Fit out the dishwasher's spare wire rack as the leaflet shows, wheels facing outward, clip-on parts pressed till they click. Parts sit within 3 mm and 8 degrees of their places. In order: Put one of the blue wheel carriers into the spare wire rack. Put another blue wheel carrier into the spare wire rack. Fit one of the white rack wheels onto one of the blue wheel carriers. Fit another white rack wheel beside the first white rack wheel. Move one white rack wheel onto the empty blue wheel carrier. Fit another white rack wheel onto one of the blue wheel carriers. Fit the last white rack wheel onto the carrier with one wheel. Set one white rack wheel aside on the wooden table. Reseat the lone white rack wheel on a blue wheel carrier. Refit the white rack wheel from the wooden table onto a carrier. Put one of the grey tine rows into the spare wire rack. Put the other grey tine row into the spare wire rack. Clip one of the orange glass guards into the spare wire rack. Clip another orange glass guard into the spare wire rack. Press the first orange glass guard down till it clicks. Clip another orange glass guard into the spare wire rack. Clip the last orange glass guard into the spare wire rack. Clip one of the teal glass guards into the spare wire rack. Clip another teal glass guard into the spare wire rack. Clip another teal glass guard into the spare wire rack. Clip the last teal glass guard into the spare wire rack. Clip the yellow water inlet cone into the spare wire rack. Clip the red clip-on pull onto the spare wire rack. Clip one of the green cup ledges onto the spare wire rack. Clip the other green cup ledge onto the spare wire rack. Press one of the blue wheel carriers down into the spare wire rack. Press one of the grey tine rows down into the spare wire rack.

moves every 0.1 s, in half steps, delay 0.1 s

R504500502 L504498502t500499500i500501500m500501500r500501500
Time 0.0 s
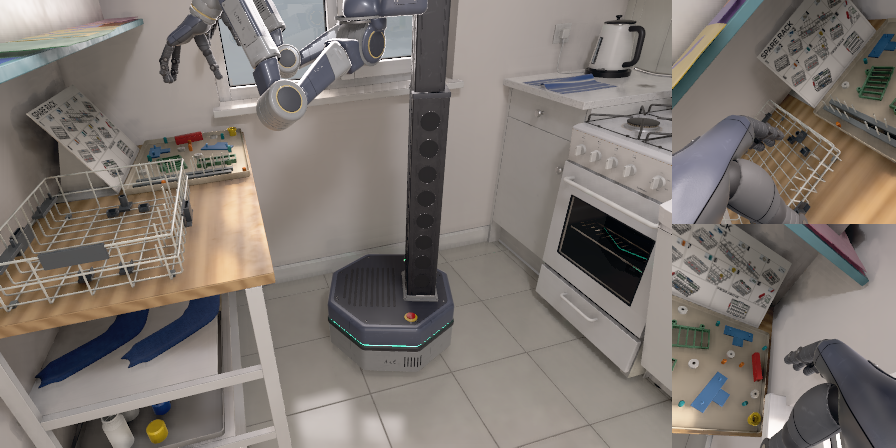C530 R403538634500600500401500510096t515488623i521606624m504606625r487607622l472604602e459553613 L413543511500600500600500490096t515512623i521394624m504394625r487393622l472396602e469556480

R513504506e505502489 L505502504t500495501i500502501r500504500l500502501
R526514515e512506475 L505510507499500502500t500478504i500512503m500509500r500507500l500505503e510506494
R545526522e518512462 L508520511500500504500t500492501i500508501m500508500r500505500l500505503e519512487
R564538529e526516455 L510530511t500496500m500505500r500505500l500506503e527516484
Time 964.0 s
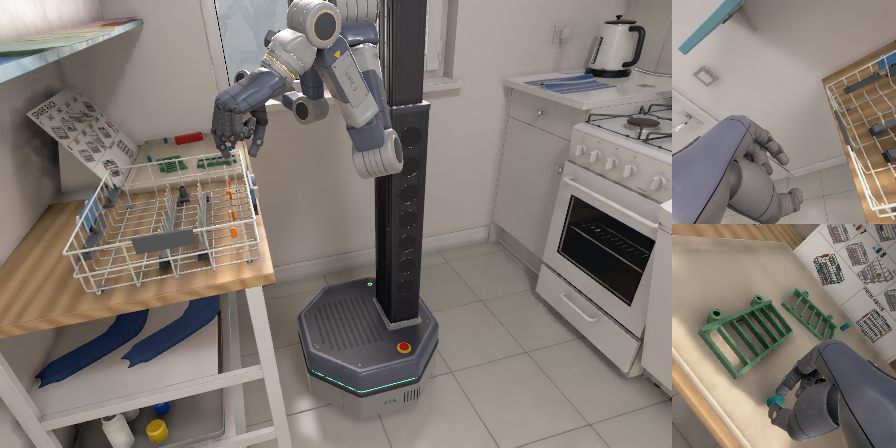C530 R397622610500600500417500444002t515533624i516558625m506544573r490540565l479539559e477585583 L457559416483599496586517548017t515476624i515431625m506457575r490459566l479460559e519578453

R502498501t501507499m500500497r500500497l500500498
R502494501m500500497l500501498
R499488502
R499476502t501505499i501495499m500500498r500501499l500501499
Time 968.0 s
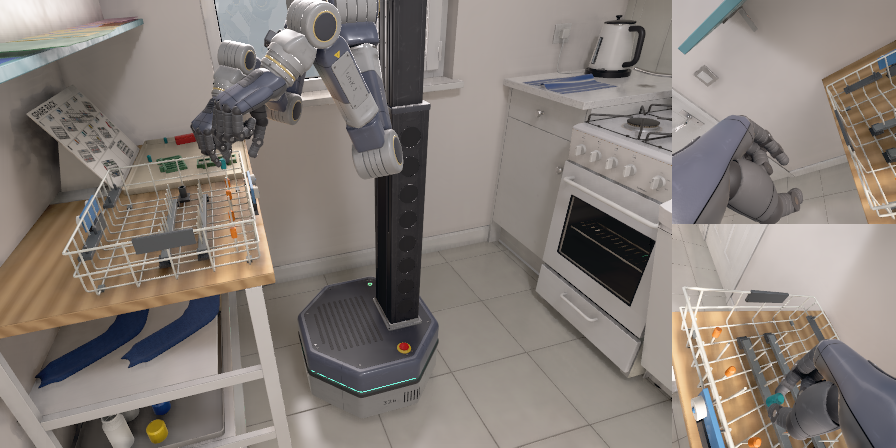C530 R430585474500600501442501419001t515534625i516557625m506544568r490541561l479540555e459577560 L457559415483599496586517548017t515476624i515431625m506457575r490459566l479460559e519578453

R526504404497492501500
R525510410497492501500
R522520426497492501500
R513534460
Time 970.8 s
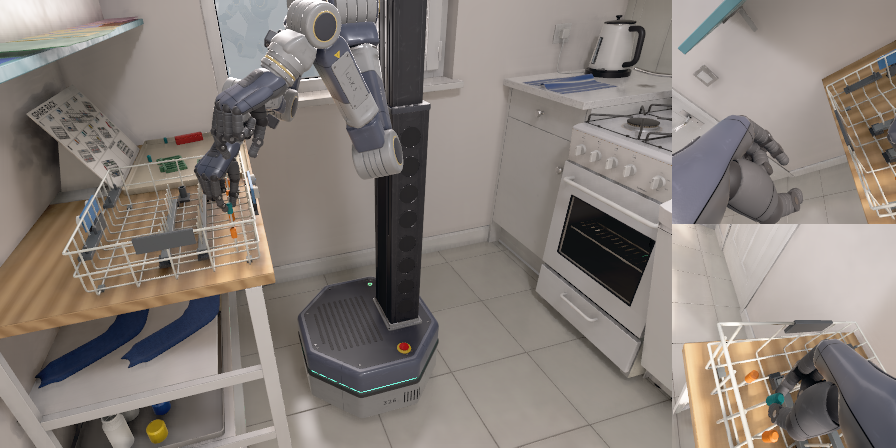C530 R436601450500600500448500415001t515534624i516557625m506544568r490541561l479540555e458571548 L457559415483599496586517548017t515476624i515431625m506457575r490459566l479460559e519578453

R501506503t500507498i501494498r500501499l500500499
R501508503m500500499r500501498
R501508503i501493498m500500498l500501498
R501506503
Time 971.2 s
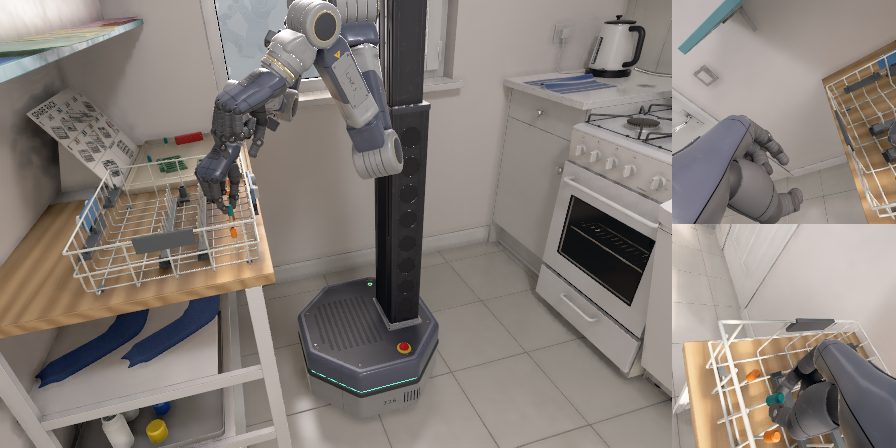C530 R436602450500600500448500415001t515535624i516557625m507544567r490542559l478540554e458571548 L457559415483599496586517548017t515476624i515431625m506457575r490459566l479460559e519578453

R504506502
R503508504
R503512504
R503514504t501508498i501492498m500500499r500501499
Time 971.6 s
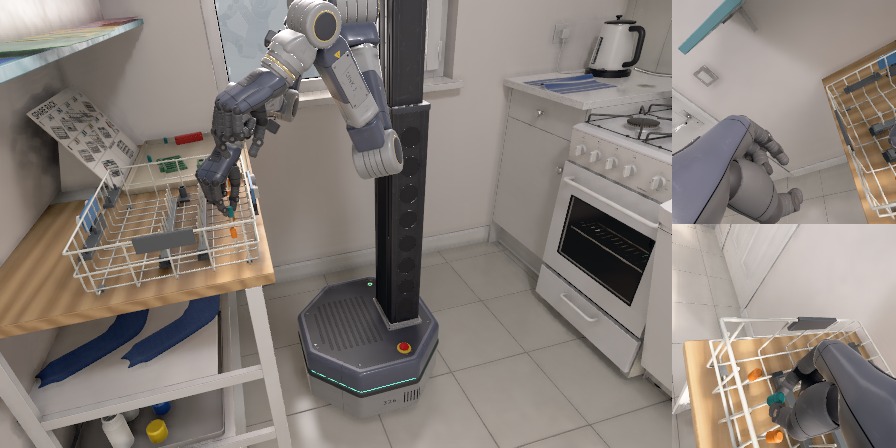C530 R436604450500600500448500415000t515535624i516557625m507544566r490542559l478541553e458571548 L457559415483599496586517548017t515476624i515431625m506457575r490459566l479460559e519578453

R503514504t501509498i502490497m500501498r499501498l500500499
Rt502510497i502489496
Rt502511497i502488496m500501498r500501498l500501499
Rt502513496i502487495l500501499
Ri502486495
Rt502512496i502488496
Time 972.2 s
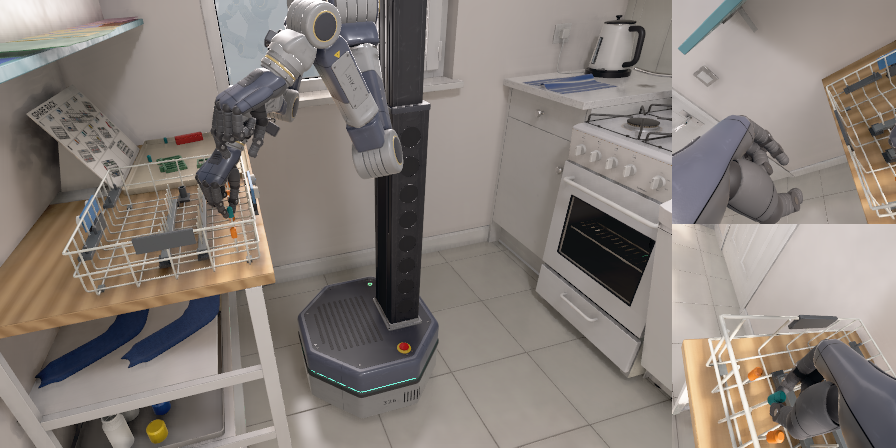C530 R435605450500600499448499415000t514536624i516556625m507545563r490543556l478542551e458572549 L457559415483599496586517548017t515476624i515431625m506457575r490459566l479460559e519578453

R505506503t502509497i501490497
R505502503t502508498i501492498
R505500503t502506498i501493497
R505500503t502505499i501493498r500499500l501499500
Ri501494498m500499501r500499501l501499501
R505500503t502505499m500499502r500499502
Rt502504499i501495498l500499502
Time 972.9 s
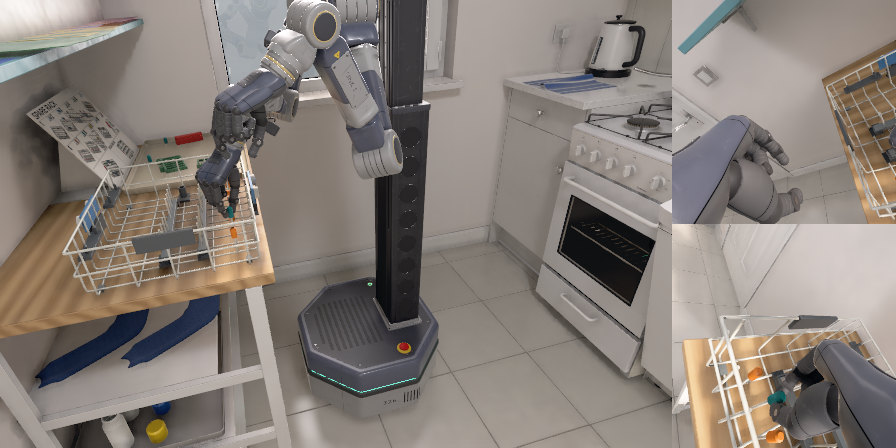C530 R436605450500600500448500415000t515536624i516557626m507545564r490542557l479541552e458572549 L457559415483599496586517548017t515476624i515431625m506457575r490459566l479460559e519578453

Rm500500502r500500502
R504500502m500500502
R504498502l501500501
R504494502r500499501
Rm500500501
Rt502503499l500500501
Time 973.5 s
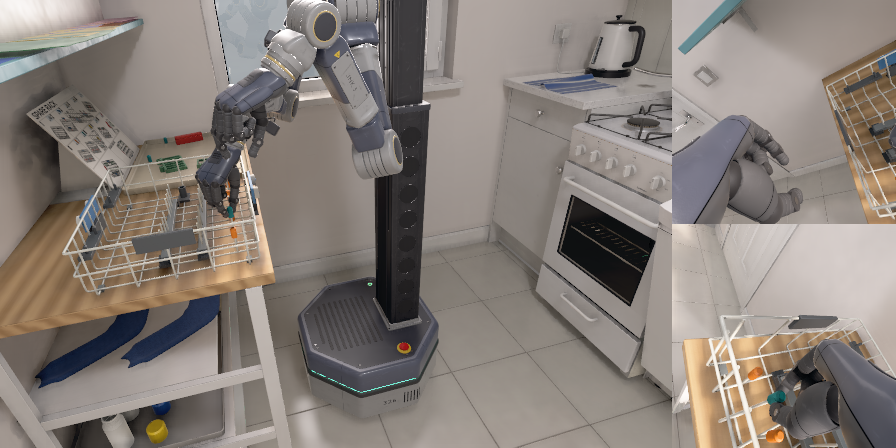C530 R436604450500600500448500415000t515536624i516558625m507544567r490542559l479540554e458571548 L457559415483599496586517548017t515476624i515431625m506457575r490459566l479460559e519578453

hold
hold
R504494502
R504492502
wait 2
R505492503
hold
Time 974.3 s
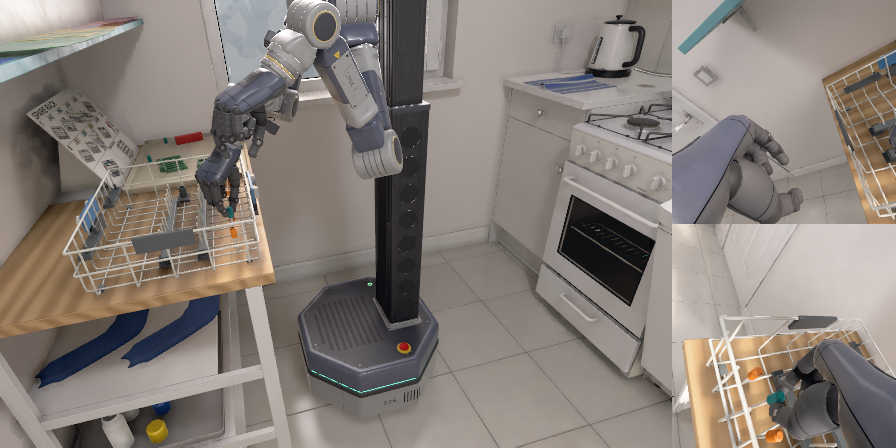C530 R436604450500600500448500415001t515536624i516558626m507544567r490541560l479540555e458571548 L457559415483599496586517548017t515476624i515431625m506457575r490459566l479460559e519578453

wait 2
R504496502t501501500i500497500
Rt500499500i500499500
R504492502t500498500i500501500
R502486501t500497500i500503499
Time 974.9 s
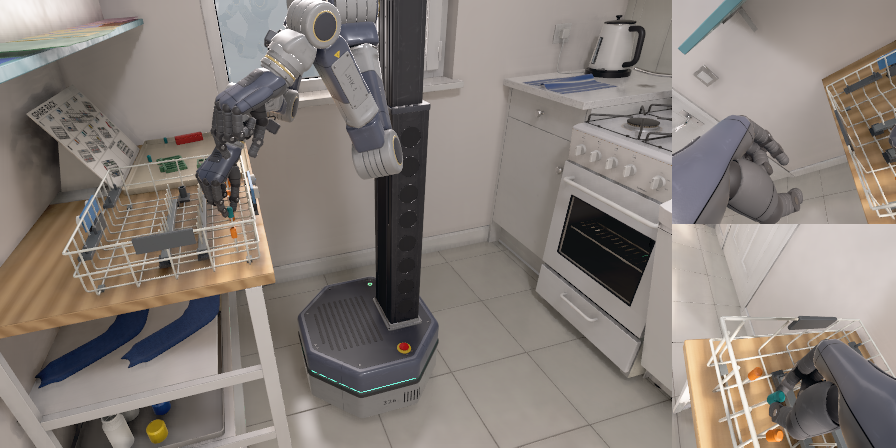C530 R436604450500600500448500415002t515535624i515560626m507544567r490541560l479540555e458572549 L457559415483599496586517548017t515476624i515431625m506457575r490459566l479460559e519578453

Rt500496500i500503499
Rt500494500i499507499m500500502r500500502l500500501
Ri499505500m500499503l500499502
Rm500499504l500498503
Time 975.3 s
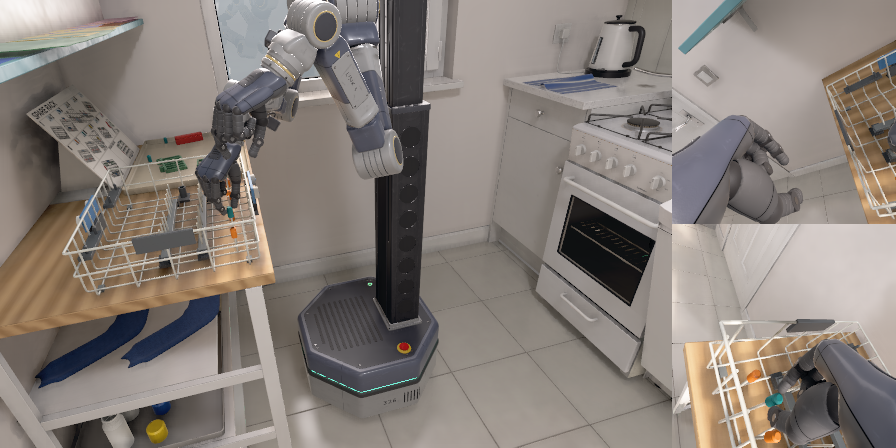C530 R436602450500600500448500415009t515530624i515565625m507544569r490541561l478540555e458571548 L457559415483599496586517548017t515476624i515431625m506457575r490459566l479460559e519578453

R501494503m500499504r500500502
R501476503t500499500l500500502
R499454506m499500502r500500502
R487440527500506500500r500500502l501500502
